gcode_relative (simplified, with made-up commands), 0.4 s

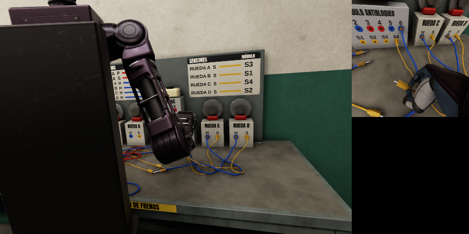R 293 -300 66, 20 51 -83, 56 -76 -33, 1, tips 15 29 90, 16 46 92, 6 38 53, -8 36 47, -18 35 43. Base. Camera -543 -204 423, 97 -11 -22, -13 -99 -7

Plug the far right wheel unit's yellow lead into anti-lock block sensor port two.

G91 G1 X38.5 Y14.2 Z-1.8 A4.2 B2.5 C-13.2 S0.0
